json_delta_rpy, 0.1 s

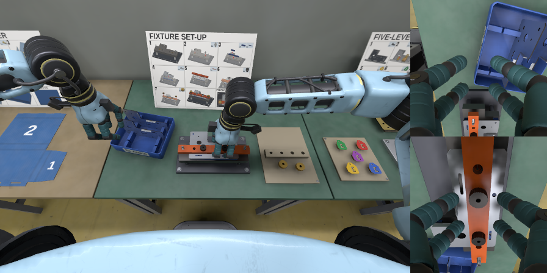R 379 -47 102, 0 12 -99, -100 0 0, 41, tips 18 -29 131, 19 28 131, -19 26 130, -19 -26 130. L 393 272 178, 1 0 -100, 100 0 1, 25, tips 19 20 131, 19 -20 131, -19 -20 131, -19 21 131. Base. Head 0 58. Camera 122 1 581, 53 0 -85, 0 -100 0

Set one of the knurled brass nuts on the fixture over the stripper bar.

{"right": {"grip": 0.37, "middle": {"middle_x": 0.0, "middle_y": 1.2, "middle_z": 1.0}}}
